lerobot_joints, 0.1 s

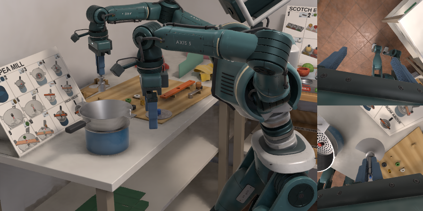R joints 116 48 -107 81 -74 95 11, 520 -308 1069, 1 -1 -100, 34 -94 1, 10. L joints -20 127 37 108 127 -90 37, 382 303 1136, 0 0 -100, 0 -100 0, 110. Torso joints 380. Base. Camera 469 1555 1658, -8 -93 -37, -100 9 -3
{"right_j1.pos": 115.7, "right_j2.pos": 47.5, "right_j3.pos": -107.5, "right_j4.pos": 80.7, "right_j5.pos": -74.0, "right_j6.pos": 94.7, "right_j7.pos": 11.2, "right_grip.pos": 9, "left_j1.pos": -19.8, "left_j2.pos": 127.1, "left_j3.pos": 37.0, "left_j4.pos": 108.4, "left_j5.pos": 126.5, "left_j6.pos": -89.5, "left_j7.pos": 36.7, "left_grip.pos": 100, "t1.pos": 380.1, "forward.pos": 0.0, "left.pos": 0.0, "turn_left.pos": 0.0}

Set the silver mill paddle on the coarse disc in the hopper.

{"right_j1.pos": 117.6, "right_j2.pos": 41.2, "right_j3.pos": -107.0, "right_j4.pos": 81.6, "right_j5.pos": -70.4, "right_j6.pos": 94.8, "right_j7.pos": 18.2, "right_grip.pos": 0, "left_j1.pos": -19.8, "left_j2.pos": 127.1, "left_j3.pos": 37.0, "left_j4.pos": 108.5, "left_j5.pos": 126.5, "left_j6.pos": -89.5, "left_j7.pos": 36.7, "left_grip.pos": 100, "t1.pos": 380.1, "forward.pos": 0.0, "left.pos": 0.0, "turn_left.pos": 0.0}
